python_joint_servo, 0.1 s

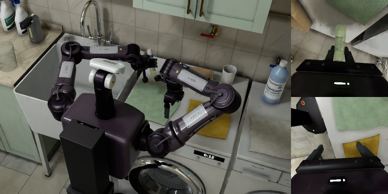R joints 145 41 -120 125 -76 38 81, 379 -166 141, 0 0 -100, 100 -6 0, 110. L joints 102 26 -98 94 -63 -37 -11, 666 62 113, 79 -1 -61, -19 95 -26, 31. Torso joints 616. Base. Camera -737 -508 1361, 65 28 -70, 41 -91 1
right.servo_j([2.533, 0.723, -2.090, 2.179, -1.318, 0.656, 1.408])
right.gripper.move(0.110)
left.servo_j([1.784, 0.462, -1.713, 1.633, -1.099, -0.637, -0.184])
left.gripper.move(0.031)
torso.move(0.616)
base.move(0.000, 0.000, 0.000)

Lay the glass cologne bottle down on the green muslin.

left.servo_j([1.778, 0.423, -1.656, 1.604, -1.226, -0.583, -0.041])
left.gripper.move(0.024)
